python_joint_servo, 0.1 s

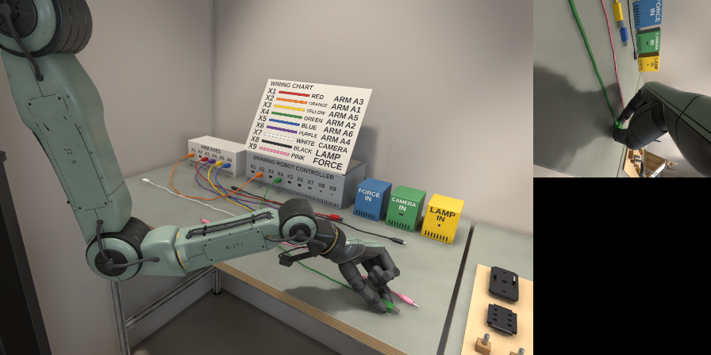R joints 12 5 102 5 -52 -64, 670 -139 17, 41 -58 -71, 82 58 1, 2, tips 19 40 148, 21 71 150, 8 52 87, -13 48 77. Torso joints 662. Base. Camera 278 -614 493, 24 90 -36, 97 -24 4
arm.servo_j([0.216, 0.095, 1.784, 0.083, -0.906, -1.119])
arm.gripper.move(0.002)
arm.move_thumb(0.019, 0.040, 0.148)
arm.move_index(0.021, 0.071, 0.150)
arm.move_middle(0.008, 0.052, 0.087)
arm.move_ring(-0.013, 0.048, 0.077)
torso.move(0.662)
base.move(0.000, 0.000, 0.000)

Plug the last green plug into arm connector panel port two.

arm.servo_j([0.217, 0.096, 1.781, 0.083, -0.907, -1.120])
arm.gripper.move(0.000)
arm.move_thumb(0.021, 0.056, 0.143)
arm.move_index(0.024, 0.054, 0.144)
arm.move_middle(0.008, 0.052, 0.083)
arm.move_ring(-0.013, 0.048, 0.073)
